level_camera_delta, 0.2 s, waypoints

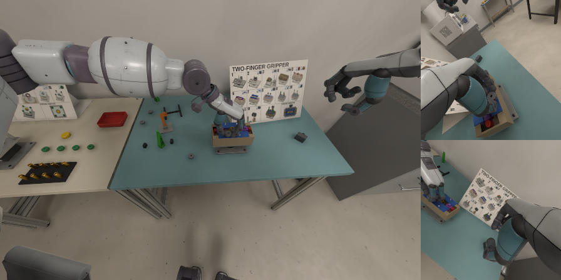R 382 261 347, 0 100 0, -26 0 97, 13, tips 24 34 133, 26 82 135, 9 54 93. L 73 428 394, 0 100 0, -100 0 -4, 24, tips 21 -35 153, 34 -79 154, 9 -81 154. Base. Head 11 51. Camera 561, 0 77 63, 100 0 0

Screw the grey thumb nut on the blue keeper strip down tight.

R500500500500500500501t500500500i499501500m500500500 L500499499501469499502t500501500i500498500m500500500 B500500500
